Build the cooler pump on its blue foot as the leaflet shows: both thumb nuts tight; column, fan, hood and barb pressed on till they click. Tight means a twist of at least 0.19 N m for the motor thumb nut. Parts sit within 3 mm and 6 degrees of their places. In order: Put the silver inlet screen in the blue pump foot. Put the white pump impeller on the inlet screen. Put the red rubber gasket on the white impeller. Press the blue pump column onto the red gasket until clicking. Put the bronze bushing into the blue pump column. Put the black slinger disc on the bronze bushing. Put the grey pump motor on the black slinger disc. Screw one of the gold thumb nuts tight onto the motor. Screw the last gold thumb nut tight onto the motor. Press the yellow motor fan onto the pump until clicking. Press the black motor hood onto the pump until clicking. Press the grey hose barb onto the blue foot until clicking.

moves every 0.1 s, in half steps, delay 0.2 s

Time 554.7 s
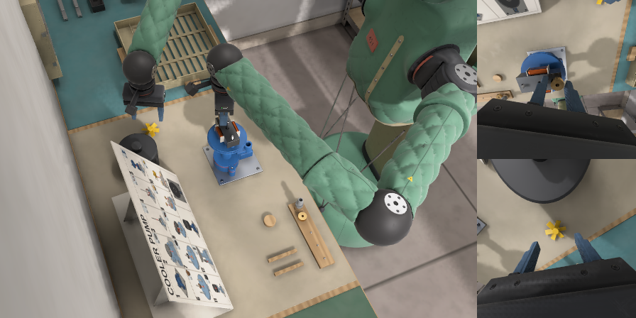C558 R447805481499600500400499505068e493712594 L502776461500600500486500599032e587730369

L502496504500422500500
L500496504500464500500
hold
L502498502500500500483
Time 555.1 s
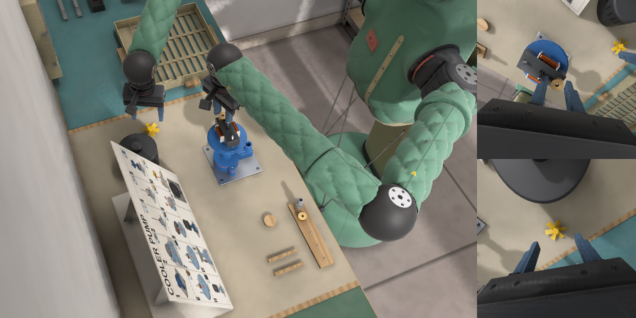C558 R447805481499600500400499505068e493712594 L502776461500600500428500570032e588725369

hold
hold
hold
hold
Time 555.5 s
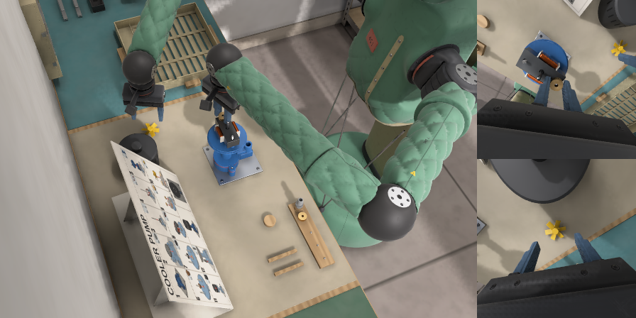C558 R446805481500600500400500505068e493712594 L502776461500600501428500569024e588725369

hold
L504496502498546500500
L504496502500592500500e486526502
L504496502500612500500e486528502
L504496502500616500500e486530502
L504496500500616500500e486532502
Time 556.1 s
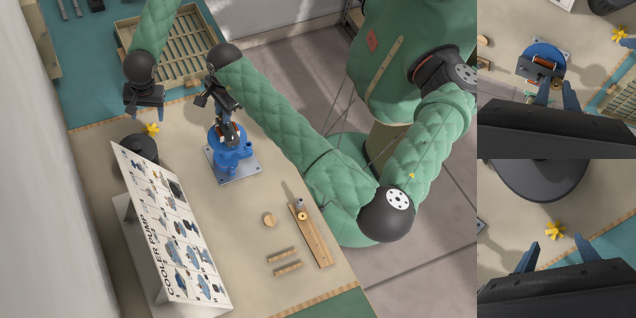C558 R447805481500600500400500505068e493712594 L502776461500600500453500588024e587727369

L504496500500614500500e486530502
L504496500500614500500e486530502
L504496500500616500500e486530502
L504496500498614500500e486528504
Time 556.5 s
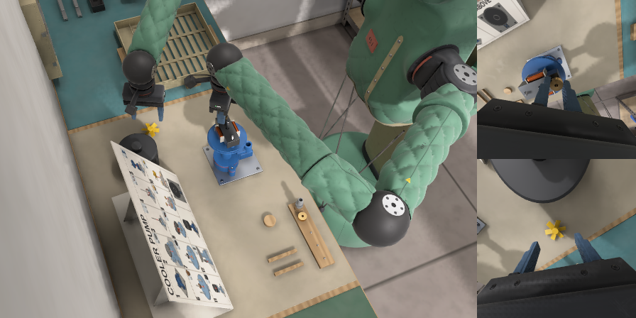C558 R447805481500600500400500505068e493712594 L502776462500600500533500594024e586732368

L504496500498616500500e486528504
L502496498498614500500e486528504
L502496498500612500500e488526504
L502496498500616500500e488526504
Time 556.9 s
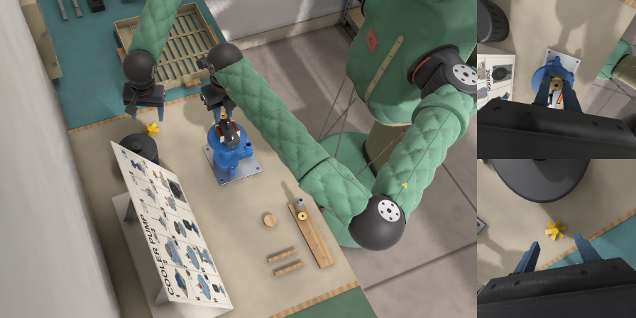C558 R447805481500600500400500505068e493712594 L502776462500600500593500537024e585737368

L502496498498614500500e488524504
L502496498498614500500e488524504
L502496500500614500500e488526504
L502496502500616500500e488526504
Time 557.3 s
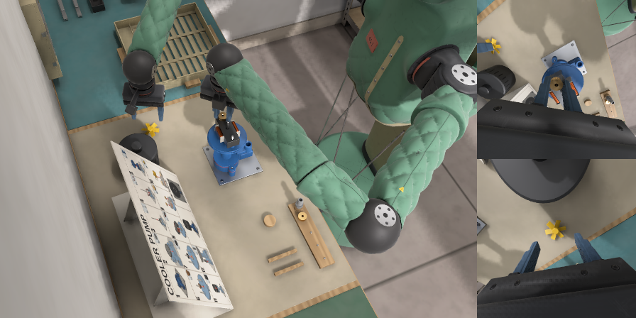C558 R447805481499600500400499505068e493712594 L502776461500600500590500457024e584740368

L504496502500610500500e488524504
L504496502500482500500e494506504
L502498500
hold
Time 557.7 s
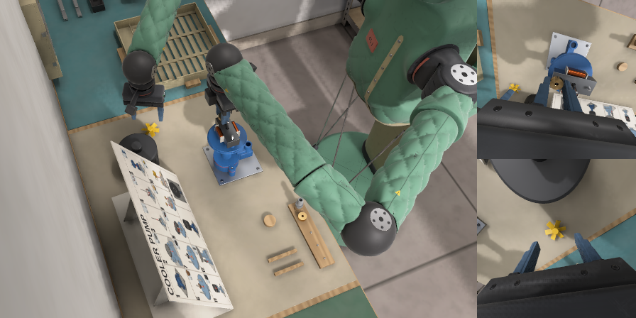C558 R447805481500600500400500505068e493712594 L501776462500600500531500405025e583744368

hold
hold
L502496500500504500500
L502496500500506500500
L502496500498506500500
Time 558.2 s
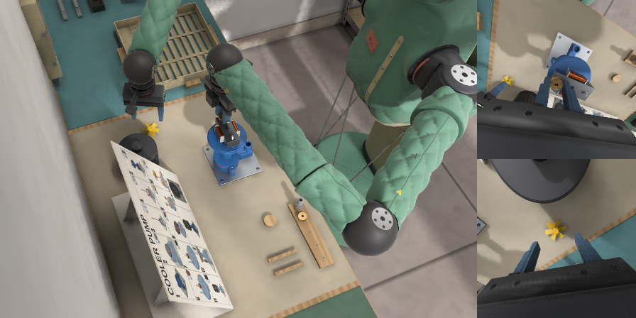C558 R447805481500600500400499505068e493712594 L502776462500600500556500417023e583743368

hold
hold
R502496502 L502496500500502500515
L502496500500502500509
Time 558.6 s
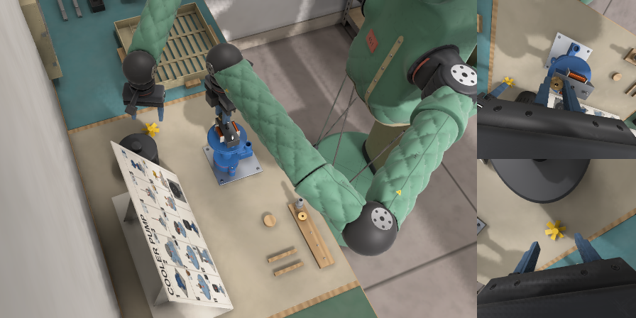C558 R447805481500600500400500505068e493712594 L502776462500600500554500416023e583743368

hold
hold
hold
hold
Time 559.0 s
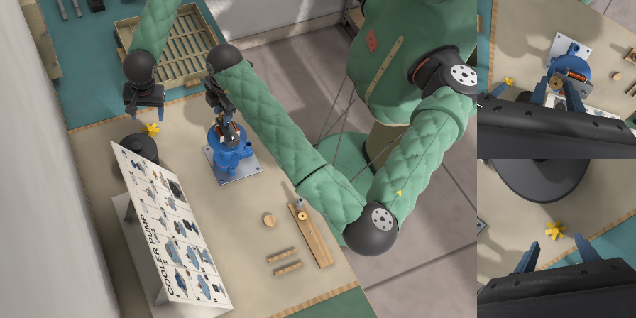C558 R447805481499600500400499505068e493712594 L502776461500600500554500416032e583743368

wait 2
L502482504
L500464504
L502442504
L506430500500498500504
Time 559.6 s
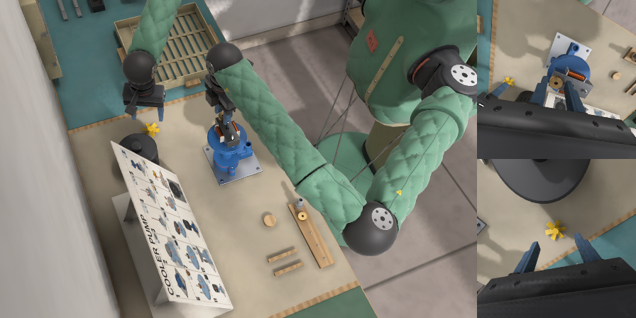C558 R447805481500600500400499505068e493712594 L502775461500600500553500415032e583743368

L516444490500492500500e506478500
L530472478498484500500e522488486
L550486456498472500500e548500468
L564494440500462500500e568508456
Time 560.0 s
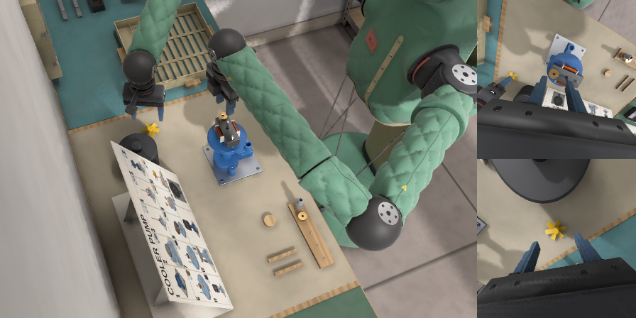C558 R447805481500600500400500505068e493712594 L503763460500600500557500418036e584737369

L572496430500456500500e582512450
L576496428500452500500e588512450
L578500426500450500500e592514455
L576504426500450500500e596516457
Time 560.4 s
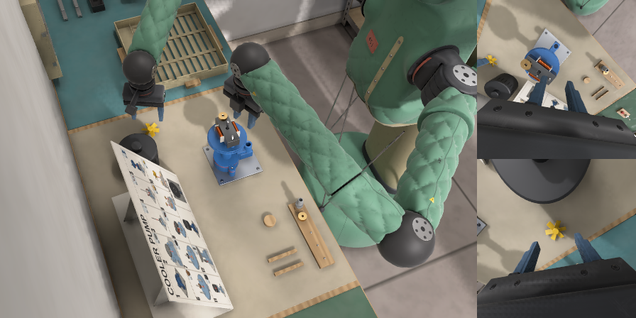C558 R447805481499600500400499505068e493712594 L517762446500600500578500437036e599737360

L576512428500450498500e596522463
L572522430500448498500e594524469
L570538432498446498500
L564552438498446500500
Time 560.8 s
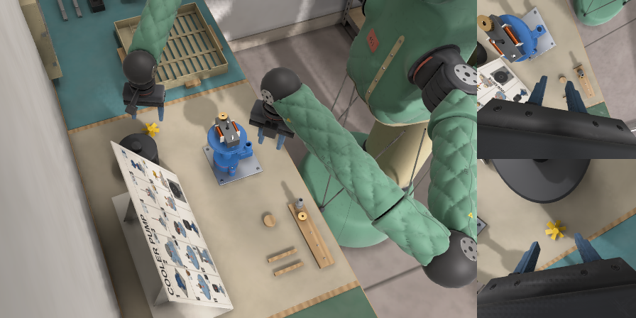C558 R447805481499600500400499505068e493712594 L534764431500600500595500470036e622739350

L558568448500446500500
L550574456500448500500
L546582462500450498500
L544590462500452498500e570534492
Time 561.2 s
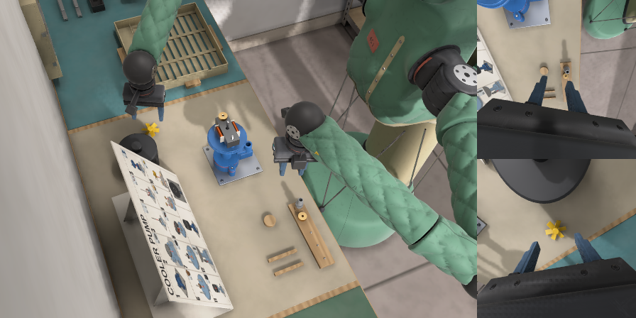C558 R447805481499600500400499505068e493712594 L545775419500600500600500505036e644746345

L538584466498456500500e558528496
L532570470498462500500e550524496
L524550480500472500500
L518532488500482500500
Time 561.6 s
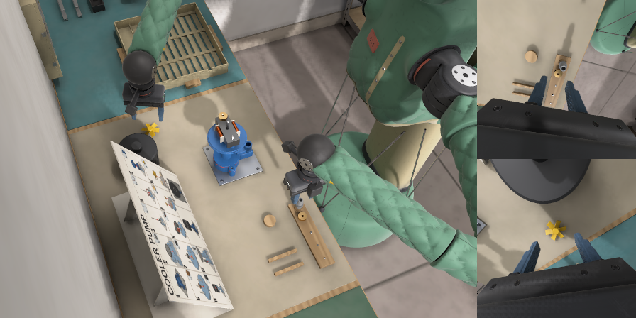C558 R447805481499600500400499505068e493712594 L555796410500600500590500543036e660753343

L508512498500492500500
hold
hold
hold
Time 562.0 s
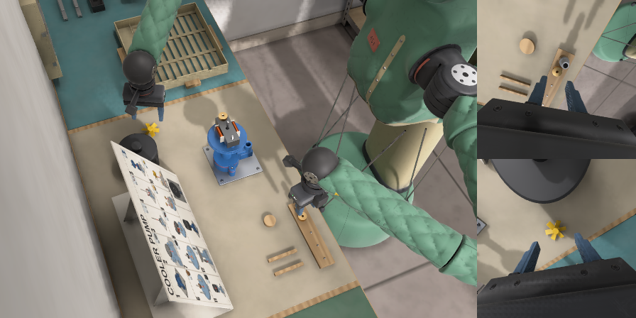C558 R447805481499600500400499505068e492712594 L558802407500600500585500553036e666756343

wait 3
L502508502
L502520502
L502534504
L502544504
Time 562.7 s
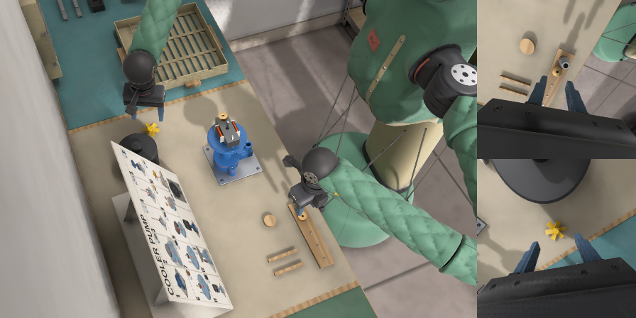C558 R447805481499600500400499505068e492712594 L558803407501600500585500553036e666756343

L502544504
L504536502
L502526502
L502522502
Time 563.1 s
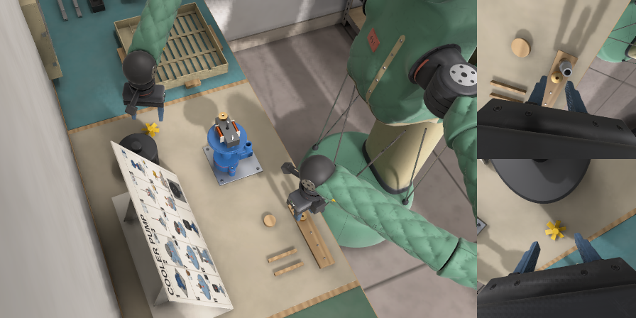C558 R447805481499600500400499505068e492712594 L558812407501600500585499553036e667758343

L502510502
L502500502
hold
hold
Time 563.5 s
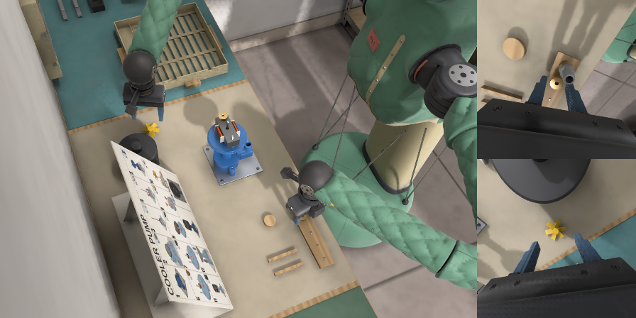C558 R447805481499600500400499505068e492712594 L559817407501600500585499553036e667760343

L500498502500498502476
hold
hold
hold
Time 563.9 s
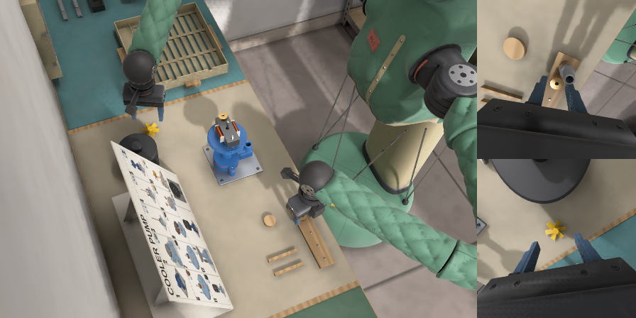C558 R447805481499600500400499505068e492712594 L558817407500600500584500554036e667760343

hold
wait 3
L502480502
L502460502
L502438502
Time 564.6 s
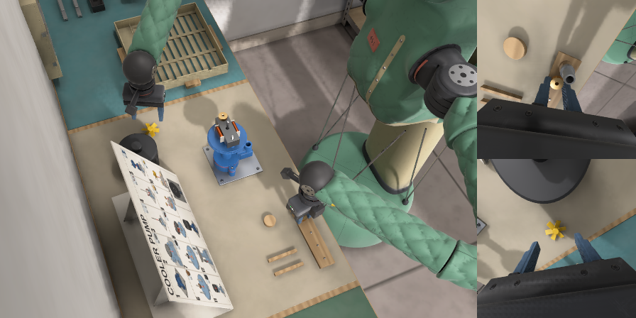C558 R447805481499600500400499505068e492712594 L558817407500600500584500554023e667760343

L502424504
L498418506498494500500e480478500
L492428508498484498500e468478500
L480444518500464498500e454482500
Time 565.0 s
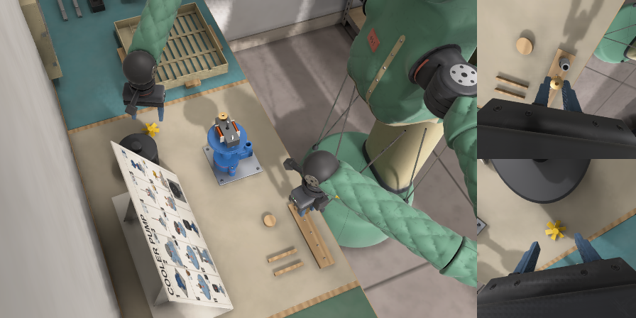C558 R447805481499600500400499505068e492712594 L559804407499600500584500554023e667758343

L468458528500446500500
L460462534500434500500
L458460536500426500500
L460462540500424502500
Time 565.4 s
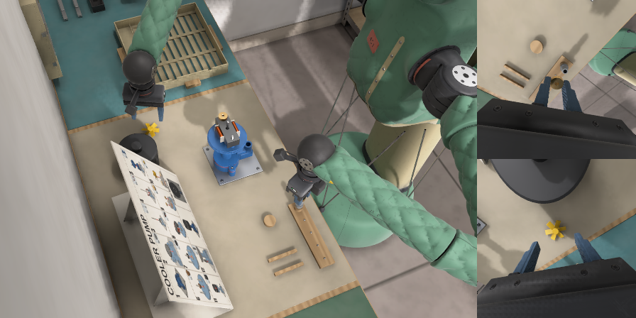C558 R447805481500600500400500505068e493713594 L553793411500600499564500577023e660753343

L462462540500424502500e434476508
L460460538500422502500
L458460538500422500500
L454462540500422500500
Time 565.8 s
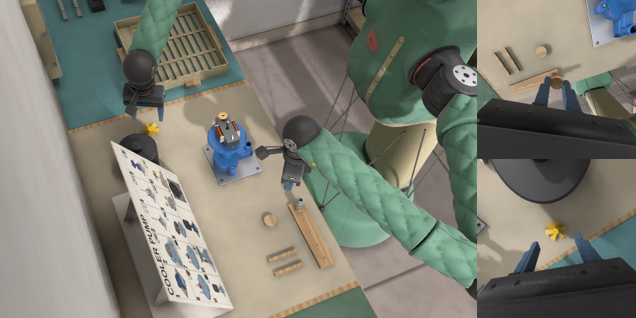C558 R447805481500600500400500505068e493713594 L545786417500600500520500598023e646749344

L454462540500422502500e428474518
L454460538500420502500e432470520
L456460538502422502500e436470522
L458458536502424502500e438472524
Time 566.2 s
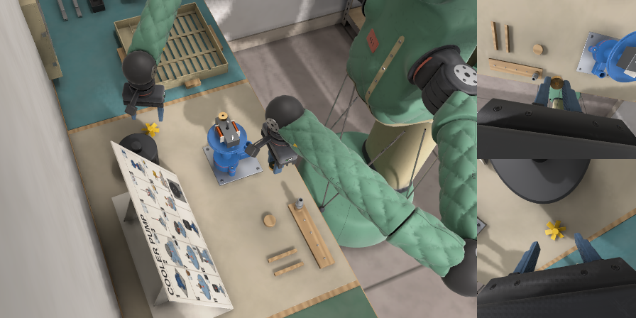C558 R447805481500600500400500505068e493712594 L536779425500600499464501593023e632743347

L460458536500424500500e438470524
L458462536500422500500e438470526
L454468538500420502500e438472530
L454476540500420502500e438476532
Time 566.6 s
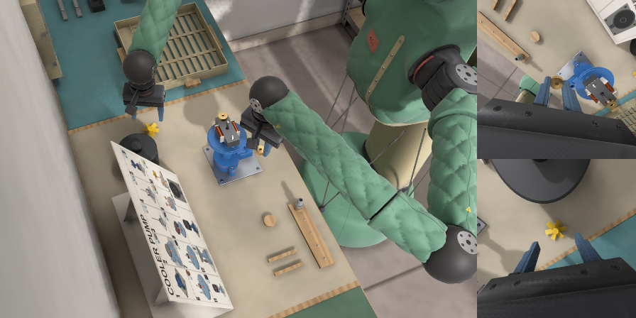C558 R447805481499600500400499505068e493712594 L525770433500600500416500554023e620735351

L452482540500422500500e438476532
L454488540500426500500
L460496538500434502500
L470508530500448502500
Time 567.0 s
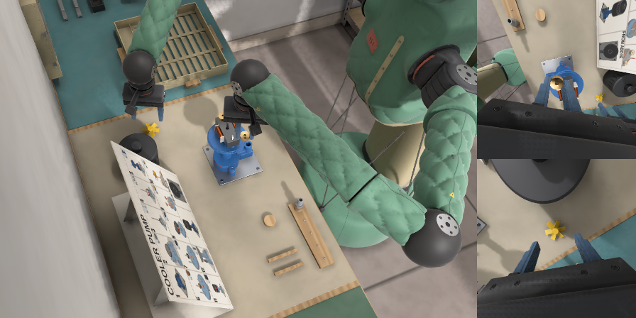C558 R447805481499600500400499505068e493712594 L514766441500600500400500499023e609728357

L480518520500466502500
L490528512500482500500
L498530506
L502518502
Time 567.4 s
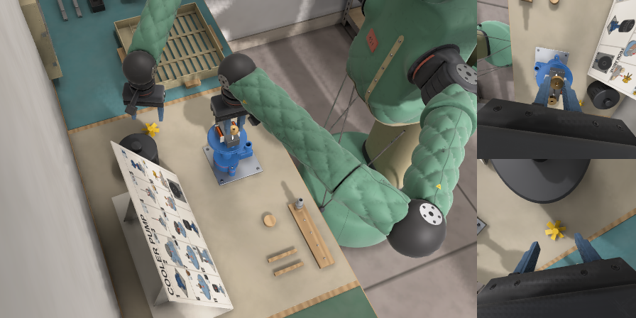C558 R447805481500600500400499505068e493712594 L509768446500600500406500467023e601726361

hold
hold
L502496504
hold
hold
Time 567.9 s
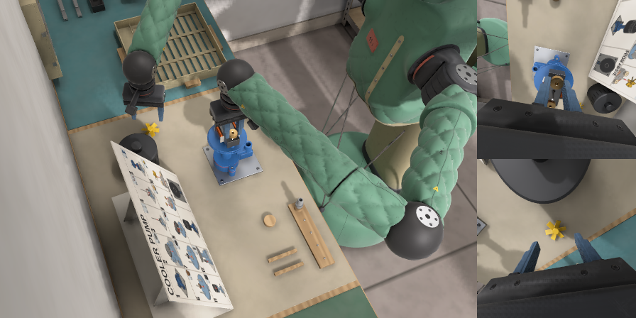C558 R447805481499600500400499505068e493712594 L508772446500600500407500464023e601728361

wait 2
L500500506
L500504508
L502506506500516500500e488506506
L502504504500532500500
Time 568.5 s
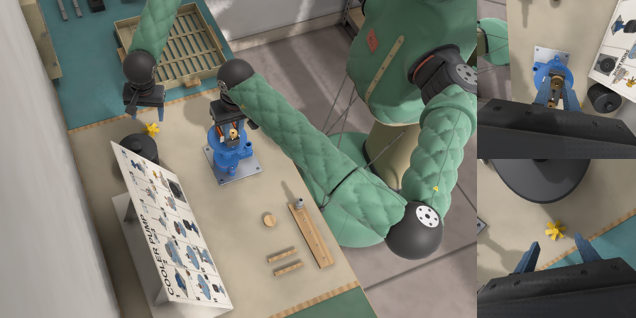C558 R447805481499600500400499505068e493712594 L508773446500600500407500465023e600728361

L502502502500540500500
L502504502500540500500
L504504502500540500500
L504506502498540500500
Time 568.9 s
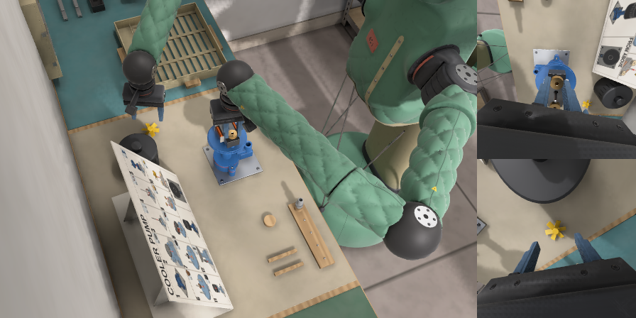C558 R447805481499600500400499505068e493712594 L508774446500600500402500482023e600729361

L502506502498540500500
L502506502500536500500e492512502
L502506502500524500500
hold
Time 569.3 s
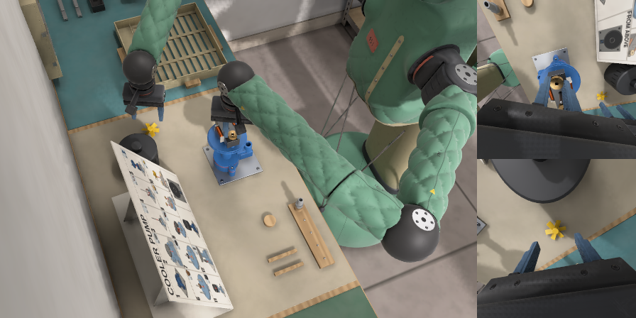C558 R447805481499600500400499505068e493712594 L508775446500600500401500512023e600732361

hold
hold
L502506500500542500500
L504506500500586500500
